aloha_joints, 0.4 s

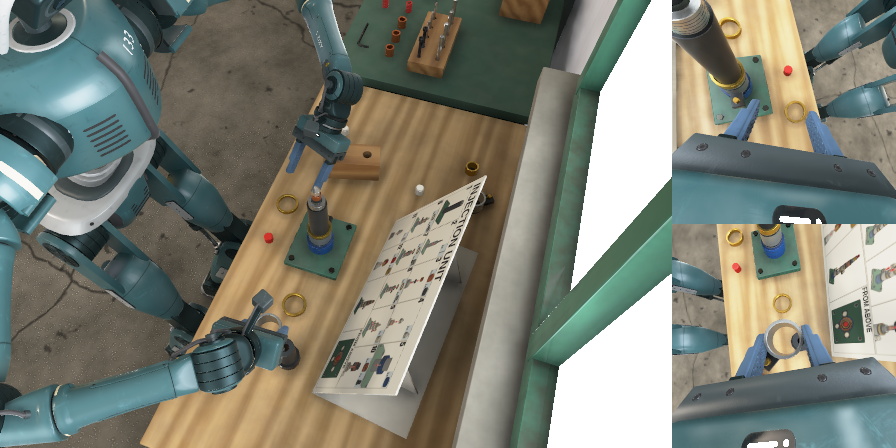R joints 59 60 -68 102 -76 68 -61, 438 -198 149, -3 57 -82, 100 6 0, 48. L joints 67 58 -88 110 -71 61 -72, 359 144 116, -22 -57 -79, -93 37 0, 66. Torso joints 406. Base. Camera 682 -443 1032, -20 47 -86, 93 36 -2
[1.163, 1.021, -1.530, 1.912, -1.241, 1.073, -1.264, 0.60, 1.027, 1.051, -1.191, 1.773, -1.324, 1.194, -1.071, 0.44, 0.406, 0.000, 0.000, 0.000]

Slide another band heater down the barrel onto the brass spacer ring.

[1.095, 1.048, -1.637, 1.964, -1.362, 0.962, -1.286, 0.60, 1.154, 0.941, -1.204, 1.969, -1.502, 1.138, -0.505, 0.35, 0.406, 0.000, 0.000, 0.000]
